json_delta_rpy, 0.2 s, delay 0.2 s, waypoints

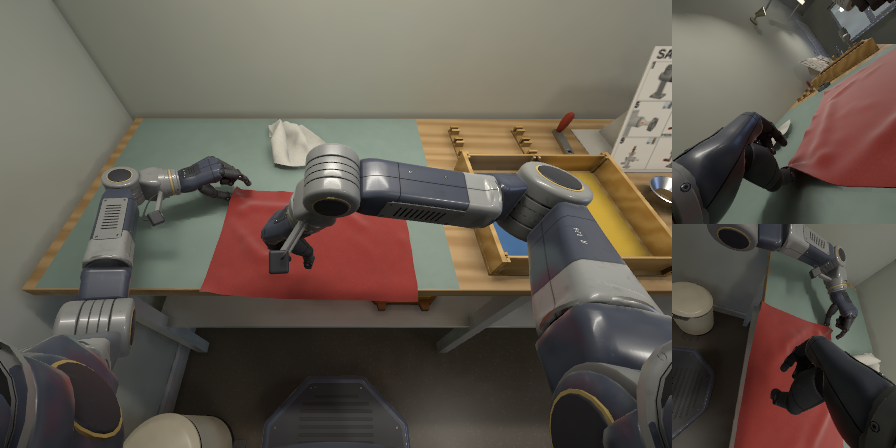R 353 74 961, -8 -19 -98, 42 89 -20, 17, tips 15 24 124, 16 69 125, 6 43 75, -10 40 66, -22 39 59. L 591 245 891, 27 -55 -79, -34 71 -61, 21, tips 15 -22 124, 15 -72 125, 6 -43 74, -10 -41 66, -22 -39 59. Base. Head 0 55. Camera 106 1 1431, 57 0 -82, 0 -100 0

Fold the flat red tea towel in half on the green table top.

{"right": {"position": {"x": 0.0, "y": 0.6, "z": 0.2}, "thumb": {"thumb_x": -0.1, "thumb_y": -0.6, "thumb_z": 0.1}, "index": {"index_x": -0.1, "index_y": 0.2, "index_z": 0.0}, "middle": {"middle_x": 0.0, "middle_y": 0.0, "middle_z": 0.1}, "ring": {"ring_x": -0.8, "ring_y": 0.0, "ring_z": -0.4}, "little": {"little_x": 0.3, "little_y": 0.1, "little_z": -0.2}}, "left": {"position": {"x": 7.8, "y": 0.0, "z": 1.1}, "thumb": {"thumb_x": 0.1, "thumb_y": 0.0, "thumb_z": 0.0}, "index": {"index_x": -0.2, "index_y": 0.4, "index_z": -0.4}, "middle": {"middle_x": -0.1, "middle_y": 0.0, "middle_z": 0.0}, "ring": {"ring_x": 0.0, "ring_y": 0.0, "ring_z": -0.2}, "little": {"little_x": 0.1, "little_y": -0.1, "little_z": -0.5}}, "base": {"forward": 0.4, "left": 0.0, "turn_left": 0.0}}
